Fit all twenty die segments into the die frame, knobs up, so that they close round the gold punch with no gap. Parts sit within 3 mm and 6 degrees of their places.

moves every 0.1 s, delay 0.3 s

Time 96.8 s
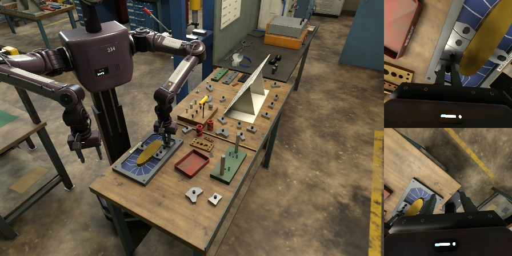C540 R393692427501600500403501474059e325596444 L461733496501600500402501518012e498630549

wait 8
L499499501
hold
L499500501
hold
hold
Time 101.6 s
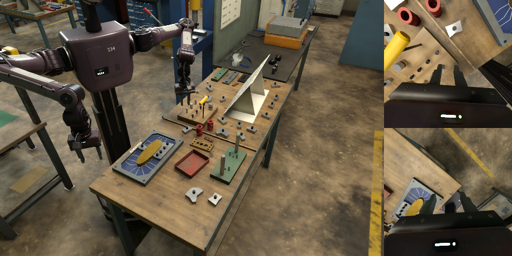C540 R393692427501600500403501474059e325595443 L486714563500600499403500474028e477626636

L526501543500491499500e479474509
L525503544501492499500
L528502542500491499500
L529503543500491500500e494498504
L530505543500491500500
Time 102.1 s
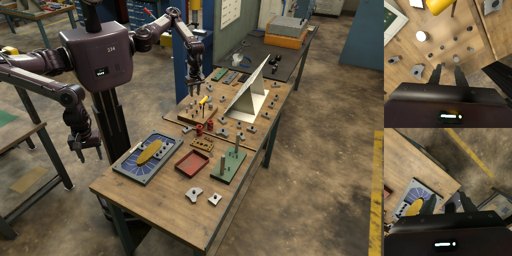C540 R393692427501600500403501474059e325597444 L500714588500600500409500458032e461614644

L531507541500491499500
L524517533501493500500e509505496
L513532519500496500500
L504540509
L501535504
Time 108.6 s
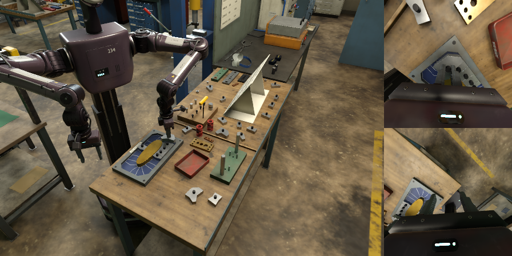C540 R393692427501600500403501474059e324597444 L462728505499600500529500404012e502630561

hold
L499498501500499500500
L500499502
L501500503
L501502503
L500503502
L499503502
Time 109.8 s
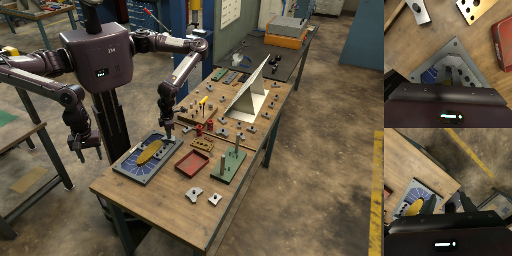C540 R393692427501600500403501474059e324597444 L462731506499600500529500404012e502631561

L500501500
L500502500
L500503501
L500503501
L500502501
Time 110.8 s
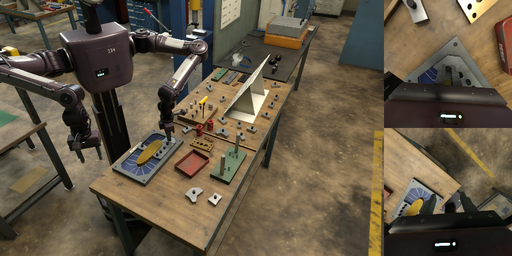C540 R393692427501600500403501474059e324597444 L462735506499600500529500404012e502633560

hold
hold
hold
L501498502
hold
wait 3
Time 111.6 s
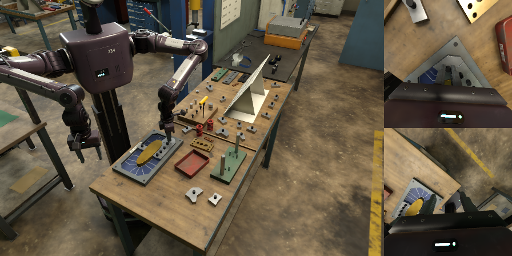C540 R393692427501600500403501474059e324597444 L462735506498600499529500404012e502633560

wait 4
L500499502
hold
L500500502
hold
L500500501
hold
hold
L500498501
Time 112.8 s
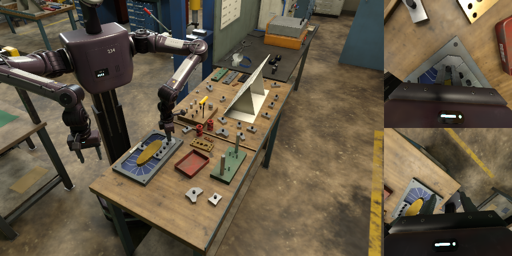C540 R393692427501600500403501474059e324597444 L462735506499600500529500404012e502633559

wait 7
L499499501500500500515
L499499501500500500507
hold
hold
L500499501
L500491502
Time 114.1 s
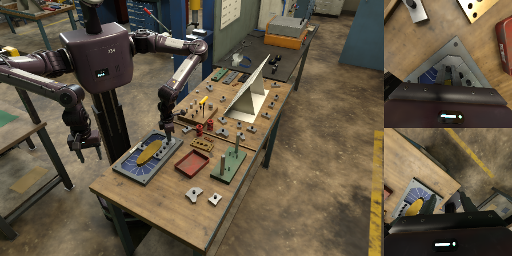C540 R393692427501600500403501474059e324597444 L462735506499600500529500404018e502633559

L501481502
L506471501500504499500
L514465501501509499500
L521472501501513500500
L526485501501516500500
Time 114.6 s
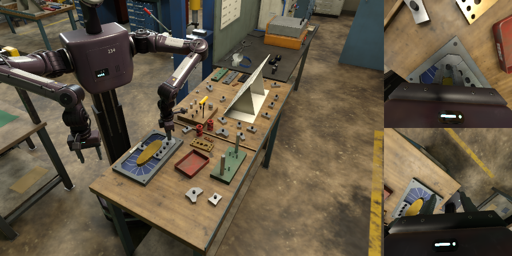C540 R393692427501600500403501474059e324597444 L463729506499600500529500404019e502629562

L528492502502517499500
L528493501502517499500
L527493501502517499500e500491504
L526493501502518500504e499487502
Re504498499 L525492502501518500500
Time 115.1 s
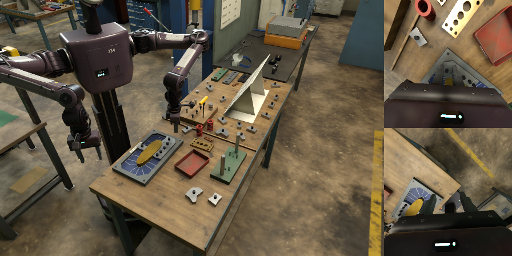C540 R393692427501600500403501474059e324597444 L476719506500600502501502400019e503623568

L526493503501517500503
L526496506502517500500
L527497509502517500505
L527496510502518500500
L526497512502518500506
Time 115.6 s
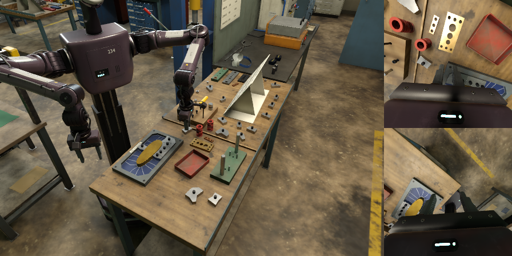C540 R393692427501600500403501474059e324597444 L491715507501600505468505406019e503618571

L526498512502517500500
L527500513502517500500
L527501514502517500500
L526501513502517500504
L525500514502518500500
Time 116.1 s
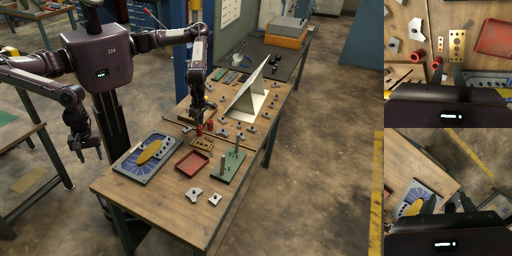C540 R393692427501600500403501474059e324597444 L506714513503600508438508422025e504617576

L525499515502518501500
L524500515502517501500
L523501514502517501500
L523501514502517501500
L523501514502517501505e500496497
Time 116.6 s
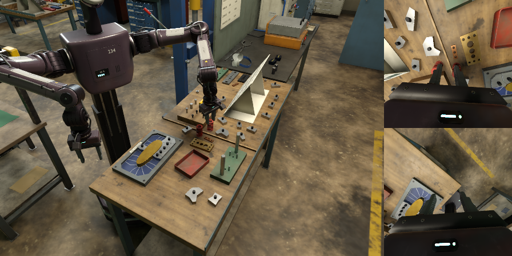C540 R393692427501600500403501474059e324597444 L521715521504599511416509447029e503617580

L524500514502518501500
L525500514503518501500
L524501515503517501500
L524500513502517501497
L525499514503517501500
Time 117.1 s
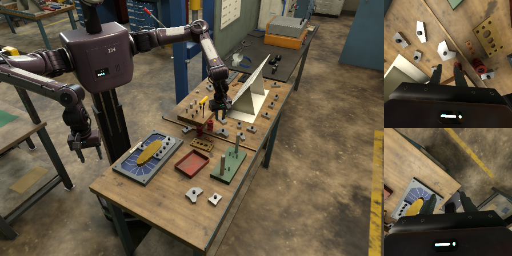C540 R393692427500600500403501474059e325596444 L535716528506599513403508479034e503616580

L525499514503517502500e500506491
L525500514503517502507
L525500515503517502500e501509491
L525502515503517502500
L524508516503517502500
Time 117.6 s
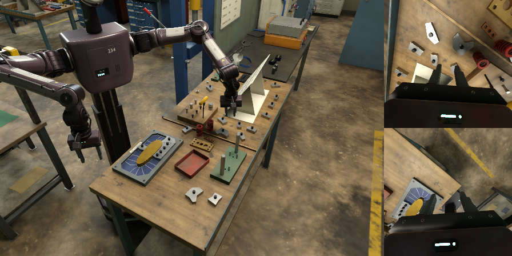C540 R393692427500600500403500474059e324598444 L549717536507598516401505512031e503617578

L519521510502513501500e500519483
Re504501499 L511536506501508500500
L504538504e499527482
Re505497498 L500531503e498527488
L497525505
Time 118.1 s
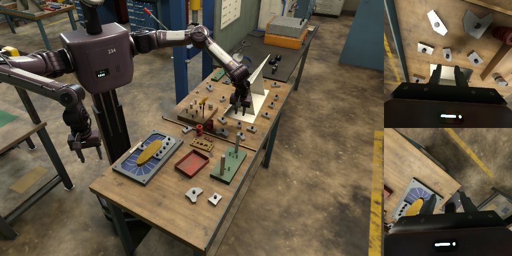C540 R393692427500600500403500474059e324598444 L562724543508598519408500539031e504625571

L497513501
L497504499
L497501500500500500500
hold
hold
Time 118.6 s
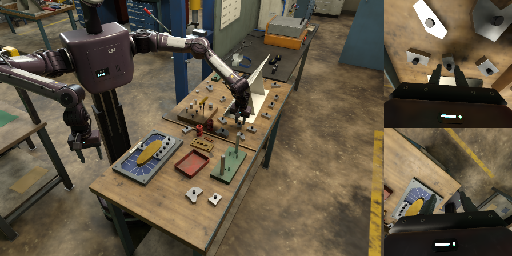C540 R394691427501600500403501474059e324597444 L563738544509598519409500541031e503633569

hold
hold
L498498501
L497497501
hold
hold
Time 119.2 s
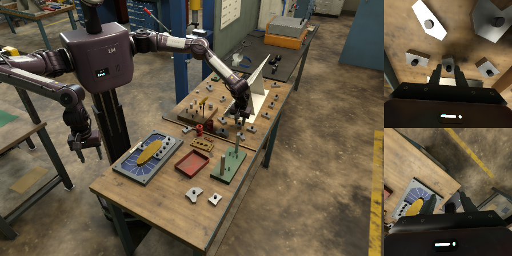C540 R393692427500600500403501474059e324597444 L563738544509598519409500541031e503633569

hold
L496499499
L495499499500500500468
hold
hold
hold
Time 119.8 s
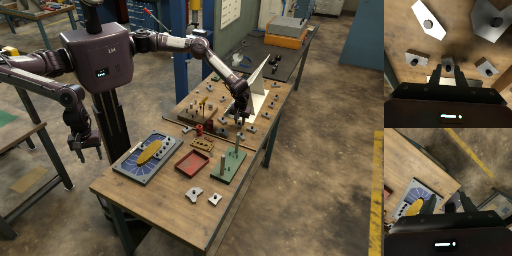C540 R393692427500600500403501474059e324597444 L562738543509598519409500541031e503633569

hold
hold
hold
hold
L498489500500497499500
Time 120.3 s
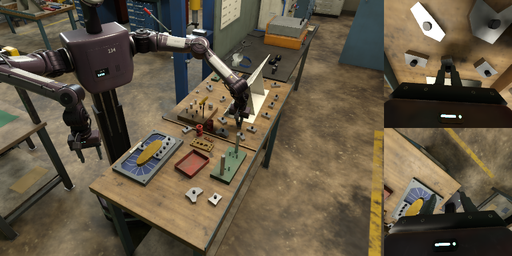C540 R393692427500600500403501474059e324597444 L562738543508598519409500541012e503633569

L498478500499493498500
L497465499498488497500
L495456499499484497500
L490460496498482498500
L484472493497482498500
L478483490497483498500
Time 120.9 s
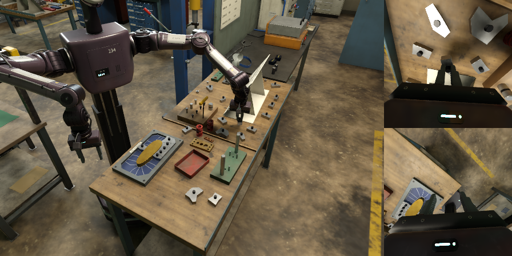C540 R394691427500600500403500474059e324597444 L561725543509598519403504525012e504626575

L474490487497483499500
L473495486497483499500
L473496485497483499500
L471497485497483499500e500496499
L471496484496483499500
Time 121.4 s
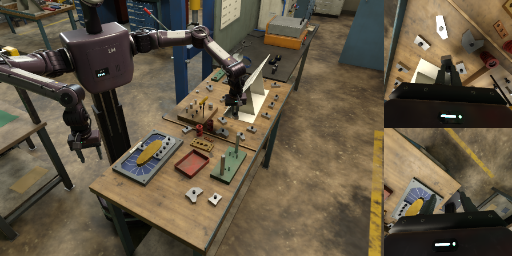C540 R393692427500600500403500474059e324597444 L550716537506599515401508491012e504623582

L471496485496482500500
L471497487497482500500e500495496
Re503504501 L471497486497483500500
L471498486497483500500e500498496
Re502505502 L472498487498482501500
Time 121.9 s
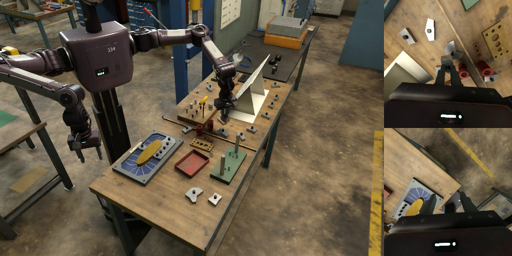C540 R393691427500600500403500474059e325595444 L535715528503599511410507458012e504621584

L474496485497482500500e500498494
L474498487498483501500
L475495484497483501500e500495491
L473498485498482501500
L471496485498482501500e500497491
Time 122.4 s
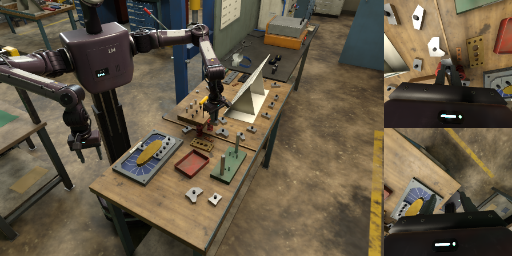C540 R393691427501600500403501474059e324597444 L521714520500600506429504430012e504621583

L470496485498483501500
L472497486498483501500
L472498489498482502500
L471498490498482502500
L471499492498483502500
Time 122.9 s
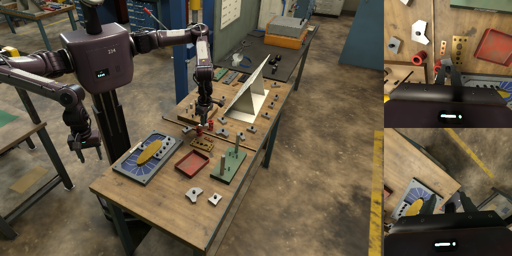C540 R393692427500600500403501474059e324597444 L506714511497600502456500410012e504620580

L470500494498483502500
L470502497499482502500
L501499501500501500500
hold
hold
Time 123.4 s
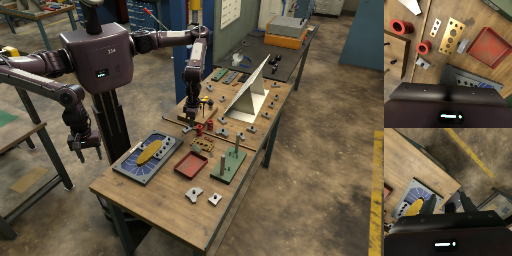C540 R393692427501600500403501474059e324597444 L490714506493600497489496401000e504623579

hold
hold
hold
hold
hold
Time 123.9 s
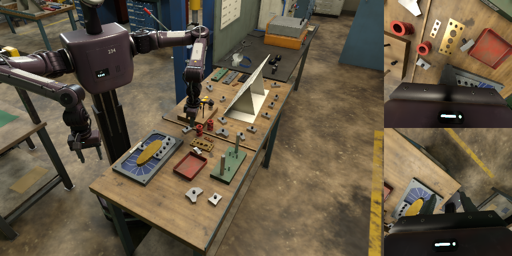C540 R393692427500600500403501474059e324597444 L493713507494600497481496402000e504622579

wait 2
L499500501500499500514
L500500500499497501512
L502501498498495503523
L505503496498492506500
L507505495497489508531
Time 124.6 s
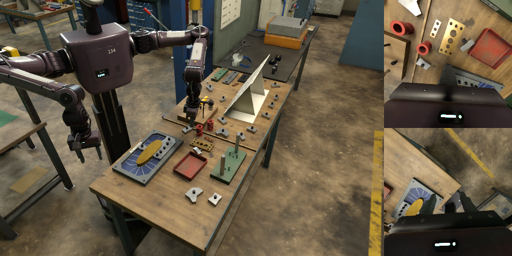C540 R393692427501600500403501474059e324597444 L493714507494600497482496402000e504623579

L508506493497488508500
L508505492498488508515
L507504492498488509500
L508504493498487510511
L508504494498487509500
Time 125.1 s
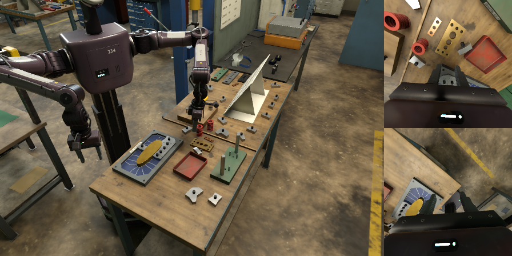C540 R393692427501600500403501474059e324597444 L497716504482598490501490400041e504625581

L508504494499488509506
L509504494499489510500
L508505493499489510500
L507505492500488510500
L507505492500489510500
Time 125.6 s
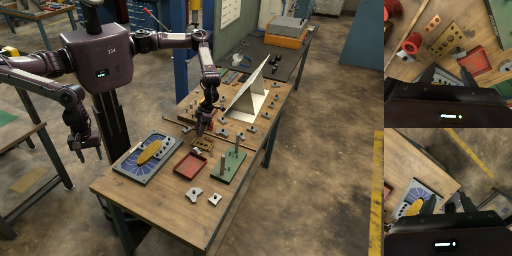C540 R393692427501600500403501474059e324597444 L502719499468593482527491404063e504629580

L506507492500489510500
L504510491501489510500
L499518490501491509500
L493525489501494507500
L490525491500496504500
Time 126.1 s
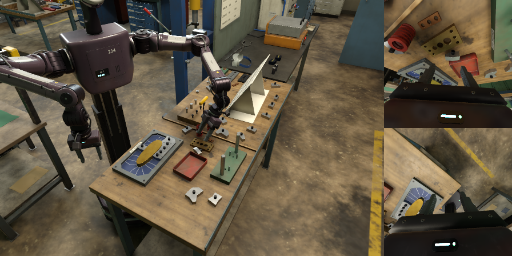C540 R393692427501600500403501474059e324597444 L507723495455585473548498412063e504634574

L490520494
L492514498
L495508499
hold
hold
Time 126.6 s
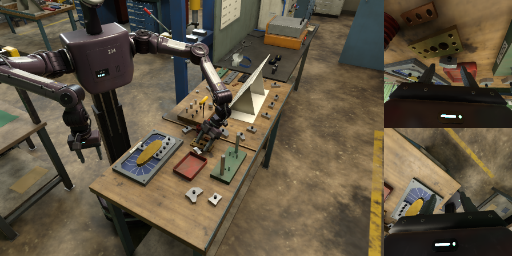C540 R393692427500600500403501474059e324597444 L503735490449581470555504417063e502642568

hold
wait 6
L498500501
L497501500
L497502499
L497503499
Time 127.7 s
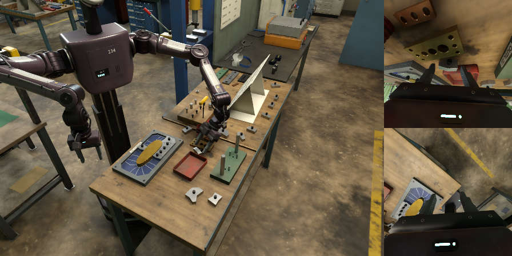C540 R393692427500600500403501474059e324597444 L503737489450581470555503417063e502642568

L496504499
L496503499e499499492
L496503500
L497503500
L497504500
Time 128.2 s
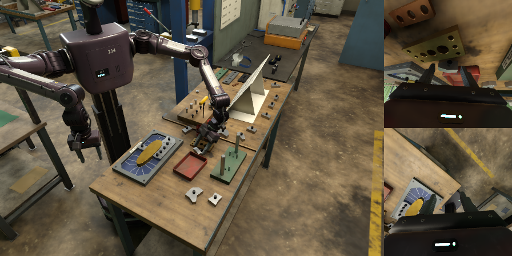C540 R393692427500600500403501474059e324597444 L502739489449581470555504417063e502643567

L497502499
hold
L498499500
hold
hold
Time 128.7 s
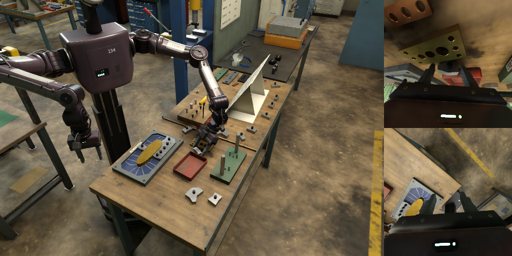C540 R393692427500600500403501474059e324597444 L501741488450581470555504417063e501643566

hold
hold
hold
L500500501
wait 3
L499499500500500500460
L499499500500500500460
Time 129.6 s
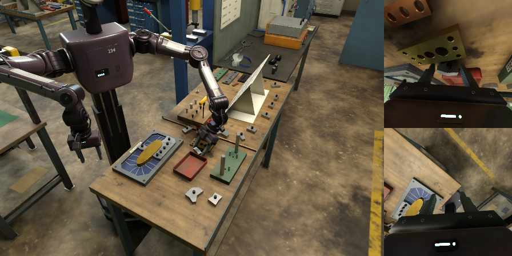C540 R393692427501600500403501474059e324597444 L501741488450581470555504417063e501643566

L499499501500500500460
hold
L499499501500500500460
L499499501500500500490
L498499501500500499490
L498499501500500499490
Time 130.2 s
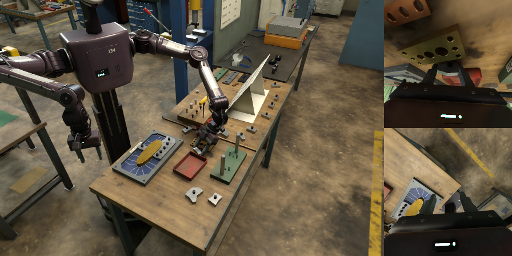C540 R393692427501600500403501474059e324597444 L501741488449581470555504417052e501643565

hold
L499499501
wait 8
L499493501
L499485501
L499474501
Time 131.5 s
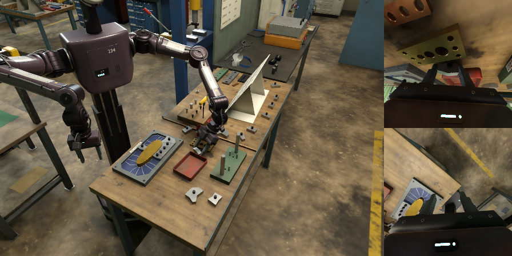C540 R393692427501600500403501474059e324597444 L501741488450581470555503417051e501643566

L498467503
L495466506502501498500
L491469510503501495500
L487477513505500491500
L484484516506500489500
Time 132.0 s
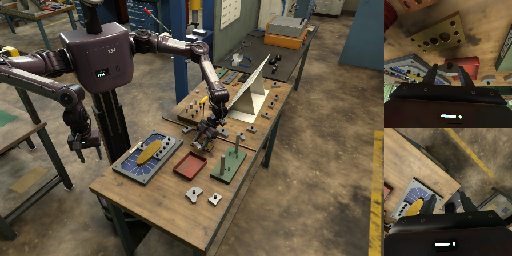C540 R393692427500600500403501474059e324597444 L500728489451582471555504417051e503637572

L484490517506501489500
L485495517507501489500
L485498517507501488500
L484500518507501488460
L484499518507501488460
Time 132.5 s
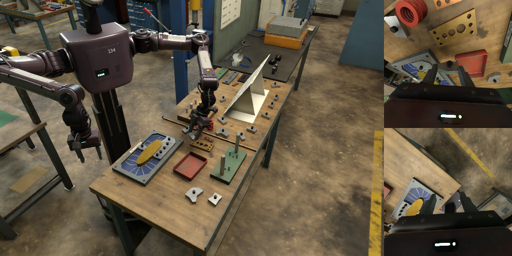C540 R393691427501600500403501474059e324597444 L493720497469593481555502417041e504631581

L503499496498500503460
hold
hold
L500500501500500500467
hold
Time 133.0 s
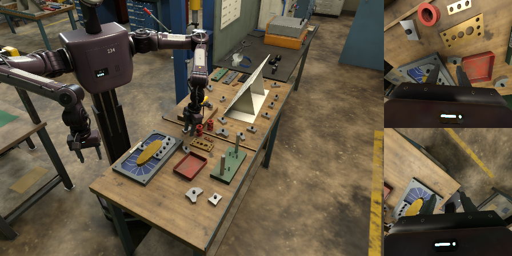C540 R393692427501600500403501474059e324597444 L490720500475596485555501416033e504631581

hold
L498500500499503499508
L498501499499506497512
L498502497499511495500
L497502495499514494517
